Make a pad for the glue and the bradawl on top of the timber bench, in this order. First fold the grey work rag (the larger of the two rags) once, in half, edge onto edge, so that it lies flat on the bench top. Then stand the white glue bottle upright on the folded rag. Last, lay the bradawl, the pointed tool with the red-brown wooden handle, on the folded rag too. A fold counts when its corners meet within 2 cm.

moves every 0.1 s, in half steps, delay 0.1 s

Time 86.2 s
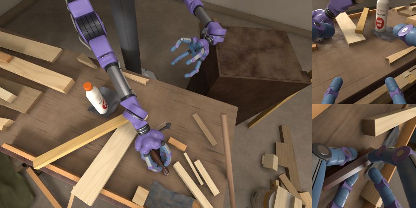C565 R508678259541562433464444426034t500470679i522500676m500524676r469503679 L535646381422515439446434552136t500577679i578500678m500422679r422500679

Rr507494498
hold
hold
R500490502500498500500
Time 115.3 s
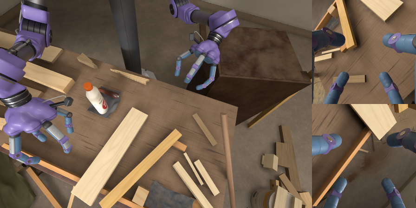C565 R412629273511588454457463418110t500435679i565500679m500565679r435499679 L542630341457563435416499554087t500553678i553500678m500446678r446500678

L552400444499476458500t500496500i494500500m500507499r506500499
L550400454499474462500t500488497i483500496m500518495r517500495
L547410456497474468500t500501500i501500500m500499500r499500500
L540428455498478474500i506500502
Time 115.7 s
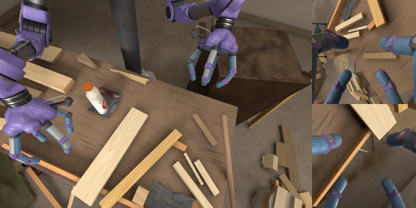C565 R412629273511588454457463418110t500435679i565500679m500565679r435499679 L553609329488570429412525540066t500544677i542500676m500459676r458500676

L530460445499486484500r491500503
L519490440499494492500t500502501
L515510441
L510514449
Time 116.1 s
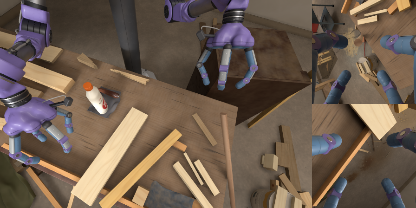C565 R412629273511588454457463418110t500435679i565500679m500565679r435499679 L560603316501570429412534533083t500552679i551500679m500449678r449500679

L505510469
hold
L500504500
hold
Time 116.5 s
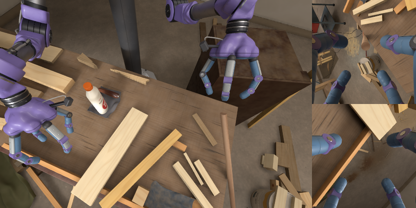C565 R412629273511588454457463418110t500435679i565500679m500565679r435499679 L561604312501570428412534532083t500552679i551500679m500449678r449500679

hold
hold
L499518486500498500500t500494500i494500500m500505500r506500500
L498536470500498502500t500488500i487500500m500511500r512500500
